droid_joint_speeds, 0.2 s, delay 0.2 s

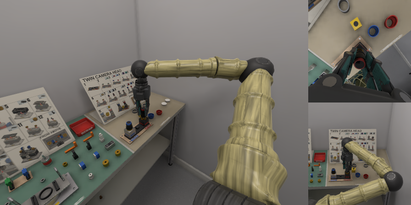R joints 150 67 42 122 -68 -88 94, 568 -377 111, -1 -1 -100, -76 -65 1, 27. Torso joints 420. Base. Head -41 31. Camera 118 -61 491, 64 -57 -51, -66 -75 0

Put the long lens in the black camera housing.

[-0.01, 0.01, -0.01, 0.00, -0.02, 0.02, 0.00, 0.85, 0.000, 0.000, 0.000, 0.00, 0.00, 0.00]
